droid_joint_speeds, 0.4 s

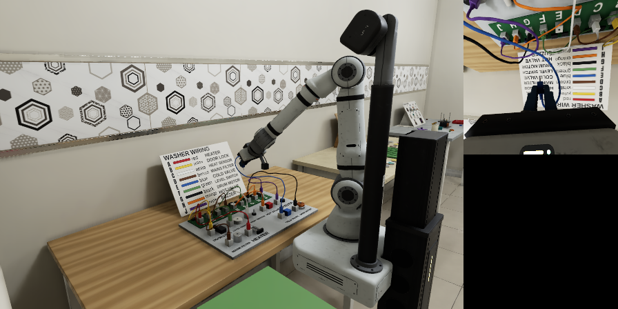R joints -21 -1 136 -90 27 106, 522 66 1050, 75 -20 -63, 17 98 -11, 12. Torso joints 455. Base. Camera -384 958 1415, 72 -65 -25, -68 -73 -3

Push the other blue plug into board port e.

[-0.19, 0.64, 0.04, -0.96, 0.32, 1.53, 1.00, 0.000, 0.000, 0.000, 0.000]
